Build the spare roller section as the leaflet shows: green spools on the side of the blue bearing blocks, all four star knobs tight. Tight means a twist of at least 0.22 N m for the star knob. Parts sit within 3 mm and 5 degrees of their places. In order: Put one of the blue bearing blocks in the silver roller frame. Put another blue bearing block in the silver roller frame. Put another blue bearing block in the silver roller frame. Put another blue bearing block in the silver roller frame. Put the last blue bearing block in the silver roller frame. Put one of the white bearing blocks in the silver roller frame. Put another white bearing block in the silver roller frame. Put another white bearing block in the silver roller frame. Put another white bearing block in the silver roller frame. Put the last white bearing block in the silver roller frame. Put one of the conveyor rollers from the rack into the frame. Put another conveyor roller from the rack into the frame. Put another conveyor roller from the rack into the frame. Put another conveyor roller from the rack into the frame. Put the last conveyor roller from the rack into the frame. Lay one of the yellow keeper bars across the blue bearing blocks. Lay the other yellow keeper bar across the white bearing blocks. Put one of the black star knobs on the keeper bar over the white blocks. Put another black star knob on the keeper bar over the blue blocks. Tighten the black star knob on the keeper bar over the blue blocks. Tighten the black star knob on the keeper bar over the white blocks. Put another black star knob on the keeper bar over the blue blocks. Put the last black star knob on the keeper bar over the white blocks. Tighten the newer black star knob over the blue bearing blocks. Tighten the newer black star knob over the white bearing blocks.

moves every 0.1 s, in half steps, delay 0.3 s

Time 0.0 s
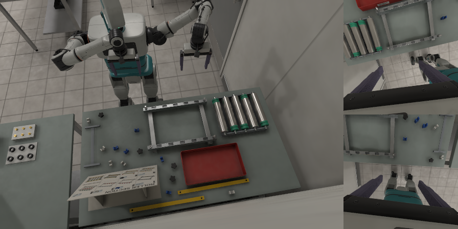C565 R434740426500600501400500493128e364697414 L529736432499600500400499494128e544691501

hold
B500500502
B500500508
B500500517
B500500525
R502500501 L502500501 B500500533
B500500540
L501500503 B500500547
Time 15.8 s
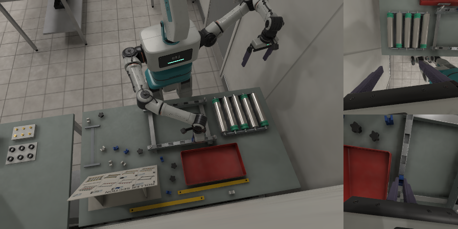C565 R532800346500600501485499599015e463727375 L617736441499600500405499469128e614691512

hold
R500502500
R500506500
R502510501
R502510501
R500510500
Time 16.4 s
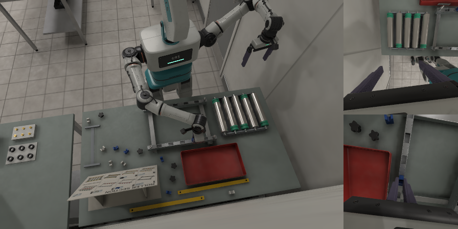C565 R532801346500600501485500599015e463728374 L617736441499600500405499469128e614691512

R500512500
R500512500
R500510500
R500506500
hold
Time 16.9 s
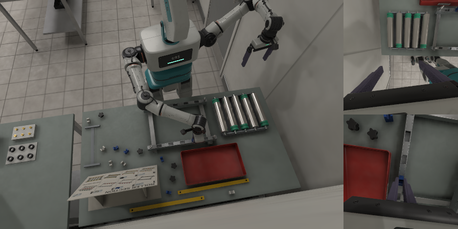C565 R532804346500600501485500599015e463729374 L617736441499600500405499469128e614691512

hold
R500502500500500500515
hold
hold
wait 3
R499492497
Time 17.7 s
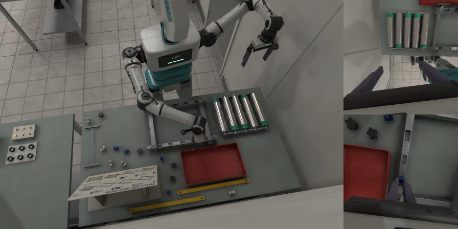C565 R532805346500600500485500599019e463730374 L617736441499600500405499469128e614691512

R491470495500502500500
R475456486500516500500
R441470469500546500504
R408490452501572498503
R392504445501582498500
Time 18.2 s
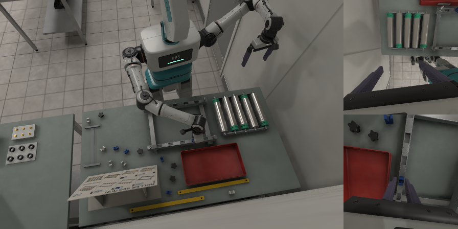C565 R529799344500600500490500600030e461727374 L617736441499600500405499469128e614691512

R387508445500584500504
R391510448499584502500
R391508448500582500503
R391510446500582500500
R402516452502574501500
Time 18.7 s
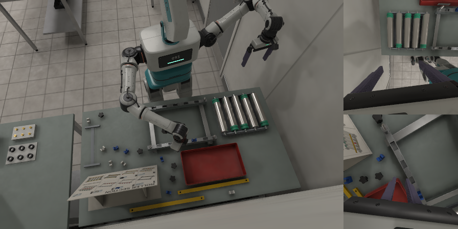C565 R502800330501600499560500580034e438726371 L617736441499600500405499469128e614691513

R437528467501548503500
R468534481499524502500
R490522493
hold
hold
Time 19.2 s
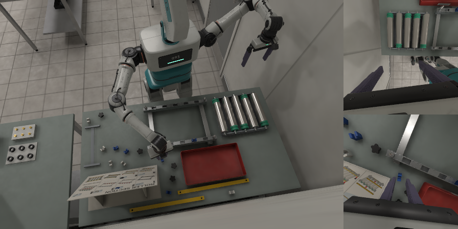C565 R481805319501600500593500536036e427729371 L617736441499600500405499469128e614691513

R500500500
R500508500500498500500
R502526501500494500500
R501542503500492500500
R501546503e502514501
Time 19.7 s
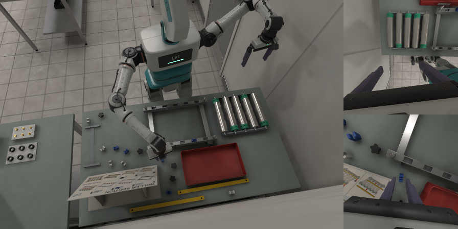C565 R481806318500600499593500536036e427729371 L617736441499600500405499469128e614691512

R500538500
R500520500
hold
hold
R501498498500500500464
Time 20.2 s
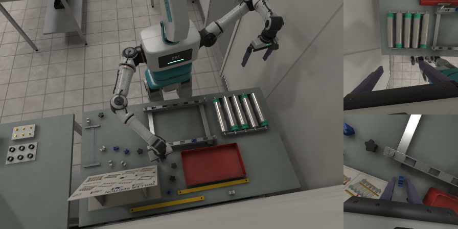C565 R481816319500600500592500540036e428733371 L617736441499600500405499469128e613691512

hold
hold
hold
hold
hold
hold
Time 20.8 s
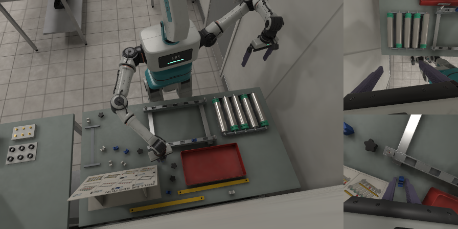C565 R481816319500600500592500540016e429733371 L617736441499600500405499469128e613691512

hold
R505476504
R512452508500492500500
R534444525500462500500
R555452545500428500500
R571460554500412500500
R577462556502408501500
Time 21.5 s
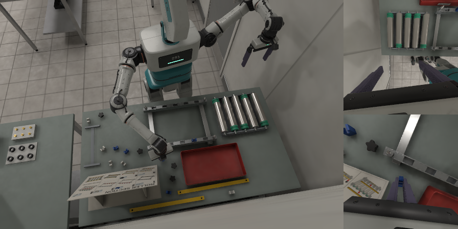C565 R483810320501600499589500545015e428730371 L617736441499600500405499469128e613691512

R576464558502408501500
R575466555500410500500
R566474548500418500500
R552488540502432501500
R534512524502460501500
